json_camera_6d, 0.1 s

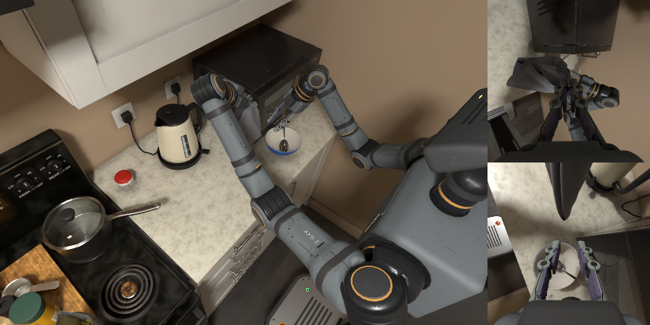R 118 -147 1056, -53 57 63, -49 -81 31, 31. L 7 -191 870, 40 -10 91, 42 -86 -28, 3. Camera 1816, 4 -63 -78
{"right": {"position": [0.118, -0.147, 1.056], "rotation": [-0.686, 0.143, -0.713, -0.493, -0.812, 0.311], "gripper": 0.031}, "left": {"position": [0.007, -0.191, 0.870], "rotation": [-0.814, -0.497, 0.299, 0.424, -0.862, -0.277], "gripper": 0.003}}

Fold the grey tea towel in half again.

{"right": {"position": [0.118, -0.148, 1.056], "rotation": [-0.686, 0.143, -0.713, -0.493, -0.813, 0.311], "gripper": 0.031}, "left": {"position": [-0.003, -0.150, 0.911], "rotation": [-0.806, -0.500, 0.318, 0.421, -0.861, -0.286], "gripper": 0.000}}
